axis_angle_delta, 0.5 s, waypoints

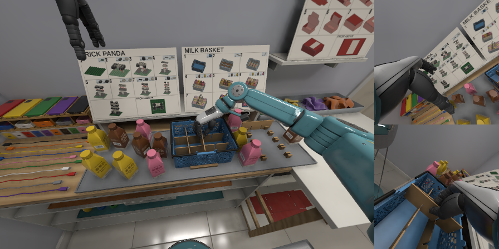R 509 -139 105, -9 14 -99, 3 99 14, 0, tips 17 40 124, 22 52 126, 4 51 125. L 542 148 442, 0 0 -100, -100 0 0, 96, tips 15 12 123, 21 -106 124, 4 -106 125. Camera 170 -14 513, 71 -13 -69, -18 -98 0

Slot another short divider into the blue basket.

right position: -0.1 0.0 -1.1; gripper: 0.0; thumb: 0.3 2.6 -1.2; index: -0.3 -1.9 -0.9; middle: 0.1 -0.9 -0.5
